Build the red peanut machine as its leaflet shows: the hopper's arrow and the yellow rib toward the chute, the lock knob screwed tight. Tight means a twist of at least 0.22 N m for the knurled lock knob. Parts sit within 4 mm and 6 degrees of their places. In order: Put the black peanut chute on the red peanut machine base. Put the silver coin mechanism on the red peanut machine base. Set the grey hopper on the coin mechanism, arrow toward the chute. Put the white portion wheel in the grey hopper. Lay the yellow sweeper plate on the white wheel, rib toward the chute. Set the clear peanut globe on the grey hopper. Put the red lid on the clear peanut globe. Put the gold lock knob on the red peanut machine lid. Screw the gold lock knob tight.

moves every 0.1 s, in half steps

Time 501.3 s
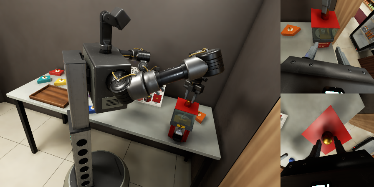C532 R598635464500600500568500427041e578550407 L556640485566557451440500420057e516611580

R499412502e459432506
R497422501e467448503
R498442499e479468503
R501470498e487482503
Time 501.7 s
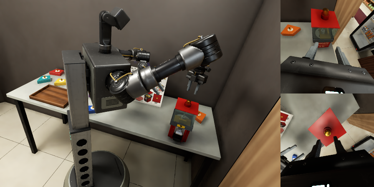C532 R597621464501600500568499427041e572539408 L556640485566557450440500420057e516611580

R503490499
hold
hold
hold
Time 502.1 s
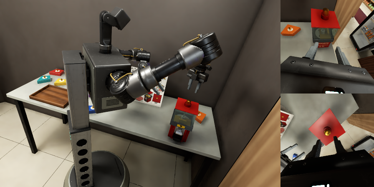C532 R598618464500600500568500427041e571538408 L556640485566557451440500420057e516611580

hold
hold
hold
hold
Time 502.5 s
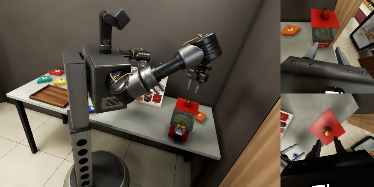C532 R598618464500600500568500427041e571538408 L556640485566557451440500420057e516611580

hold
hold
hold
hold
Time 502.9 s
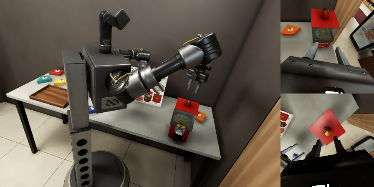C532 R598618464500600500568499427041e571538408 L556640485566557451440500420057e516611580

done
